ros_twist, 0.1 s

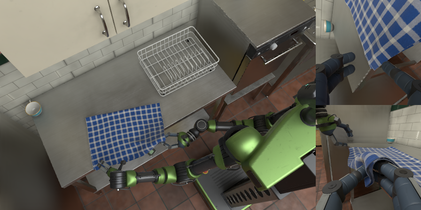R 364 396 953, 45 89 2, 88 -45 16, 0, tips 0 -6 146, 12 6 147, -12 5 147. L 402 735 965, 77 29 -57, -49 -32 -81, 44, tips 0 31 145, 12 -30 147, -12 -30 146. Camera 12 596 2360, 36 -19 -91, -51 -86 -3

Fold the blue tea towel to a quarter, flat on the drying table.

right_twist: {linear: {x: 0.048, y: 0.019, z: 0.197}, angular: {x: -0.19, y: -0.41, z: 0.16}}
right_gripper: {position: 0.000}
right_thumb: {thumb_x: 0.000, thumb_y: 0.000, thumb_z: 0.000}
right_index: {index_x: 0.000, index_y: 0.000, index_z: 0.000}
right_middle: {middle_x: 0.000, middle_y: 0.000, middle_z: 0.000}
left_twist: {linear: {x: -0.019, y: -0.033, z: 0.088}, angular: {x: -0.31, y: -0.55, z: 0.25}}
left_gripper: {position: 0.044}
left_thumb: {thumb_x: 0.000, thumb_y: 0.000, thumb_z: 0.000}
left_index: {index_x: 0.000, index_y: 0.000, index_z: 0.000}
left_middle: {middle_x: 0.000, middle_y: 0.000, middle_z: 0.000}
